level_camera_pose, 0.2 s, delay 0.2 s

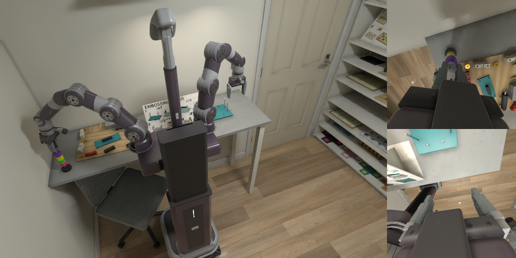R 231 819 1295, 0 100 0, 94 0 34, 94. L -845 907 953, -17 98 2, 11 0 99, 23. Base. Camera 1094, -3 65 76, 100 5 0
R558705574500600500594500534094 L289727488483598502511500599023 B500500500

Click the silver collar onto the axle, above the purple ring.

L289728488483598502511500599000
